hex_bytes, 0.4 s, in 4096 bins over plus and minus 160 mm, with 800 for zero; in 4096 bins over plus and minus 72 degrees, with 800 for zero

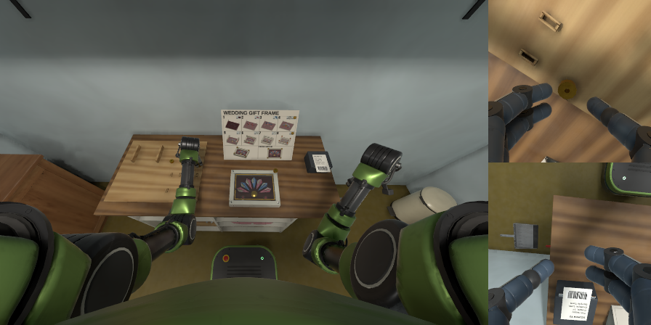R 469 624 276, 0 100 -1, -98 0 -18, 31, tips 0 -25 145, 12 24 147, -12 24 146. L -274 791 508, 0 100 0, -49 0 87, 35, tips 0 27 145, 12 -26 146, -12 -26 147. Base. Head 0 57. Camera 1654, 0 85 53, 100 0 0

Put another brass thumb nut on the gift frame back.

800800800800800800C098008008008008008008008008007F87EE988800800800B80800800800800800800800800800800800800800800
